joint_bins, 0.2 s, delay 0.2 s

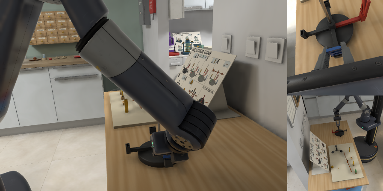R joints 30 44 92 54 65 -131, 506 -72 73, 29 68 -67, 92 -39 0, 31. Torso joints 508. Base. Camera 173 -491 399, 51 81 -30, 84 -55 -5

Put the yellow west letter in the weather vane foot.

128 129 128 128 128 128 103 128 128 128 128
